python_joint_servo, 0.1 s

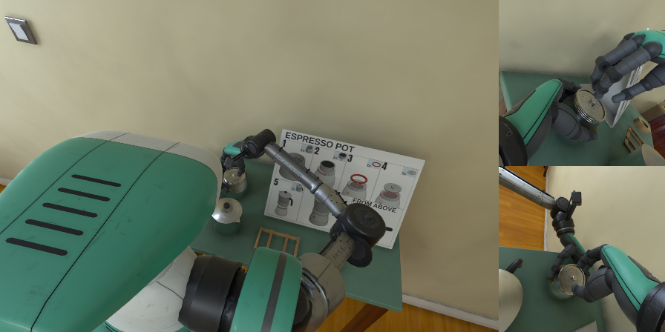R joints 79 33 -77 96 72 -58 3, 525 10 115, 4 -2 -100, 52 85 0, 34, tips 15 23 124, 24 72 125, 6 71 125, -10 40 66, -21 39 60. L joints 29 13 -17 71 95 -62 -3, 533 11 45, -34 -90 -26, -94 35 -1, 78, tips 15 1 125, 21 -90 126, 4 -95 125, -12 -97 121, -28 -93 108. Torso joints 261. Base. Camera -124 -202 876, 66 16 -74, 29 -96 4
right.servo_j([1.373, 0.570, -1.336, 1.676, 1.252, -1.019, 0.045])
right.gripper.move(0.034)
right.move_thumb(0.015, 0.023, 0.124)
right.move_index(0.024, 0.072, 0.125)
right.move_middle(0.006, 0.071, 0.125)
right.move_ring(-0.010, 0.040, 0.066)
right.move_little(-0.021, 0.039, 0.060)
left.servo_j([0.509, 0.232, -0.292, 1.236, 1.662, -1.089, -0.061])
left.gripper.move(0.078)
left.move_thumb(0.015, 0.001, 0.125)
left.move_index(0.021, -0.090, 0.126)
left.move_middle(0.004, -0.095, 0.125)
left.move_ring(-0.012, -0.097, 0.121)
left.move_little(-0.028, -0.093, 0.108)
torso.move(0.261)
base.move(0.000, 0.000, 0.000)

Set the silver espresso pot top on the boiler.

right.servo_j([1.389, 0.628, -1.316, 1.761, 1.359, -1.028, -0.089])
right.gripper.move(0.040)
right.move_thumb(0.015, 0.020, 0.124)
right.move_index(0.024, 0.075, 0.125)
right.move_middle(0.006, 0.074, 0.125)
left.servo_j([0.510, 0.232, -0.292, 1.235, 1.661, -1.089, -0.060])
left.gripper.move(0.063)
left.move_thumb(0.014, -0.023, 0.125)
left.move_index(0.021, -0.080, 0.127)
left.move_middle(0.004, -0.088, 0.125)
left.move_ring(-0.012, -0.092, 0.123)
left.move_little(-0.027, -0.093, 0.108)
